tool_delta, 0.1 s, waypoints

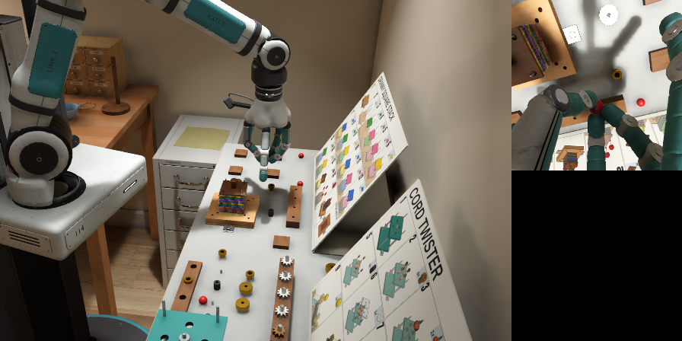R 40 546 1035, 1 100 1, 98 -1 22, 10, tips 0 -13 146, 90 -29 145, 8 10 146, -8 11 146, -89 -29 145. Base. Camera 658, 1 49 87, 100 -3 0

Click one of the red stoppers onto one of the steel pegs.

R460462494501499497490t500505497i500500500m496495497r502495497l500500500 B501500500
